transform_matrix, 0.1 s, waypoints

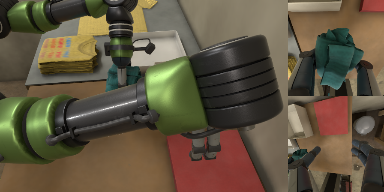R 651 -223 267, 7 21 -98, -3 -98 -21, 80, tips 0 -49 146, 12 48 147, -12 47 147. L 532 53 148, -1 0 -100, -10 -100 0, 24, tips 0 21 146, 12 -20 147, -12 -20 147. Base. Camera 527 -525 636, 8 73 -68, 99 -11 -1
right matrix: 0.997 -0.028 0.066 0.651 -0.041 -0.978 0.205 -0.223 0.059 -0.207 -0.977 0.267; gripper: 0.080; thumb: 0.000 -0.049 0.146; index: 0.012 0.048 0.147; middle: -0.012 0.047 0.147
left matrix: 0.995 -0.096 -0.005 0.532 -0.096 -0.995 -0.002 0.053 -0.005 0.003 -1.000 0.148; gripper: 0.024; thumb: 0.000 0.021 0.146; index: 0.012 -0.020 0.147; middle: -0.012 -0.020 0.147
base: 0.000 0.000 0.000

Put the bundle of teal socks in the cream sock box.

right matrix: 0.997 -0.027 0.074 0.722 -0.042 -0.977 0.207 -0.221 0.067 -0.210 -0.975 0.297; thumb: 0.000 -0.050 0.146; middle: -0.012 0.048 0.147
left matrix: 0.999 0.040 0.000 0.627 0.040 -0.999 0.000 0.092 0.000 0.000 -1.000 0.158; gripper: 0.021; thumb: 0.000 0.019 0.144; index: 0.012 -0.018 0.146; middle: -0.012 -0.017 0.146
